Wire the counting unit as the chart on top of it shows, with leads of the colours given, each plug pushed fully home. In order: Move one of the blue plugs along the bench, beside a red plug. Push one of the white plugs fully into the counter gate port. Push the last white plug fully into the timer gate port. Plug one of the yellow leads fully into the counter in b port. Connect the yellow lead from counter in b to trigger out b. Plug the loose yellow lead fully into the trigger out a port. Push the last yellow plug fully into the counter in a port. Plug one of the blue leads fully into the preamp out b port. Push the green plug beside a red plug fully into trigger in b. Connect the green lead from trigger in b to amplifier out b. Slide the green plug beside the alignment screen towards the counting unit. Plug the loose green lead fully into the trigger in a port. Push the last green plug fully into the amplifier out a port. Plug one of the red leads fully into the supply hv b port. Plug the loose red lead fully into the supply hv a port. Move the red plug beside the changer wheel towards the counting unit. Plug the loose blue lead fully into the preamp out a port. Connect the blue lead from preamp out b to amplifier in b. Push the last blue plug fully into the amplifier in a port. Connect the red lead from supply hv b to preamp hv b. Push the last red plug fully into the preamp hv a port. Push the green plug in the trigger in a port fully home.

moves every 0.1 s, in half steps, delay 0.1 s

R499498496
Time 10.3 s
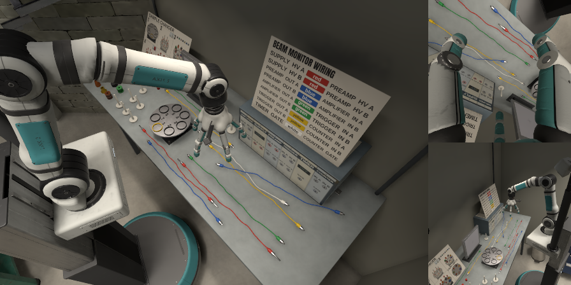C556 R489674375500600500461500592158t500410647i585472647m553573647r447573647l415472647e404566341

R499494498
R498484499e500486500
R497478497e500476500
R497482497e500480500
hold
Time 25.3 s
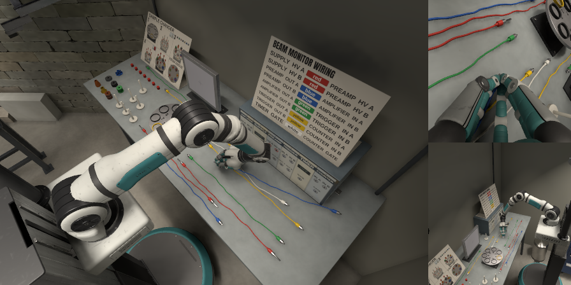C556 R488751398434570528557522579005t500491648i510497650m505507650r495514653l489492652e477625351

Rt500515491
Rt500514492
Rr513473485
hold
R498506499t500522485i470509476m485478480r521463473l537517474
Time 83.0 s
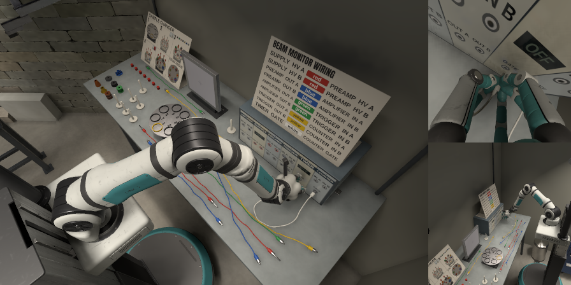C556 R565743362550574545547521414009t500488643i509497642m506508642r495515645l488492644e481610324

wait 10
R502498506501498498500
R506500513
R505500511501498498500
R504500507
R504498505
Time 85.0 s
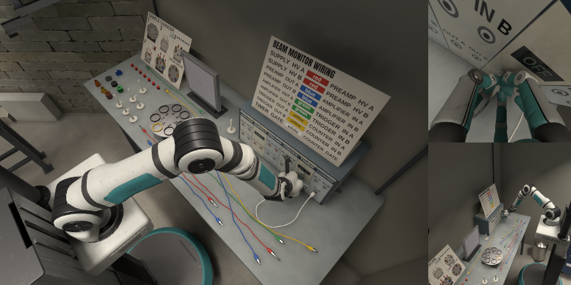C556 R567743365550573546548521415009t500488643i509497642m505508642r495515645l488492644e482612325

hold
hold
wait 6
R498498501512500490500t500503498i496502497m498496497r503490494l508506494
R493500498521500479500t500497501i503500501m502502501r499496498l501504498
R495502495524500474500t500489503i512497504m507509504r494503501l492501501
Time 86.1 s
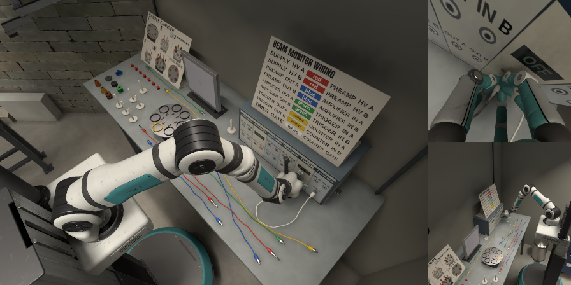C556 R567743365553568550549524416009t500488643i509497642m506508642r495515644l488492644e482612325

R494502493523502473500t500486503i516495504m510513504r491507502l488499502
R494502493523502473500r491507502l488500502
R492504494524502474500t500494501i508497502m505507502r491505502l489501502
R492506494524502474500r496502501l495501501
R494508493522500475500r499500500l499500500
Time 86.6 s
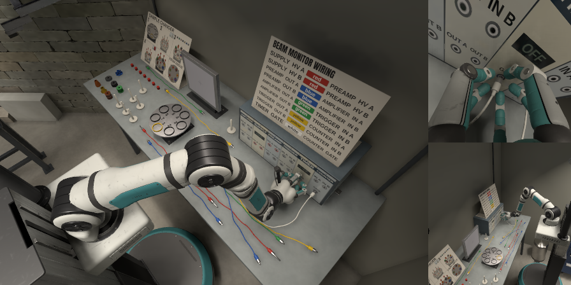C556 R566743365568541561554528421037t500474646i524492646m515521646r484522647l474492646e486621321

R495512495515500485500r501499500l501500500
R495512495505500495500
R495506497l501500500
hold
hold
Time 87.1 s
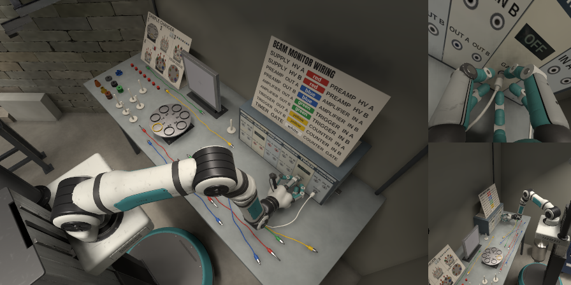C556 R565746364571530564557529423037t500473647i525492647m515521647r485521647l475492647e489630320

Rt500503500i497501500m498497500r502497500l503501500
Rt500505500i495502500m497496500r503496500l505502500
Rm497496500r503496500
Rt500505500i495502500m497496500r503495500l505502500
Rt500505500i495502500m497496500r503495500l505501500
Rt500505500i495502500m497496500r503495500l505501500
Rt500505500i495502500m497496500r504495500l505502500
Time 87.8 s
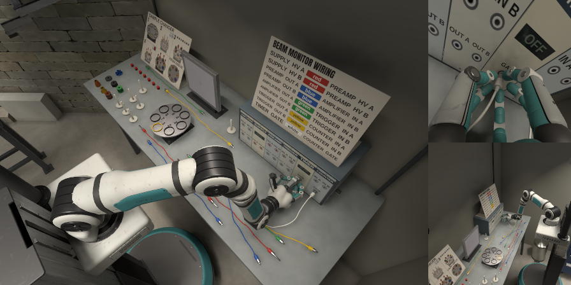C556 R565746364571530564557529423024t500480647i519494647m512516647r488516647l480494647e489630320

Rt500505500i495502500m497495500r504495500l505502500
Rt500505500i495502500m497495500r504495500l505502500
Rt500505500i494502500m497495500r501499499l501500500
Rt500500499i494502499m496495499l500500499
Rt500502498i497501498m498498498r503495497l504501498
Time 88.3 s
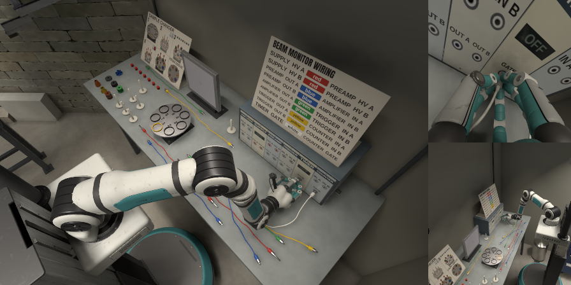C556 R565746364571530564557529423012t500486647i513496648m508511647r492512648l485495648e489630320

Rt500509495i488503493m493490493r509487493l514504493
R498500501t500514493i482506488m489485488r514481488l521507489
Rt500514493i482506488l520507488
Rr513482487
Ri482506488m489485489l519506488
Rt500514492i481506487m489485488r513482486l520507487
Rm488484488r513481486
R498498501499500502500i480506486m488484487r514481485l521507486
R500496500497500505500t500515491
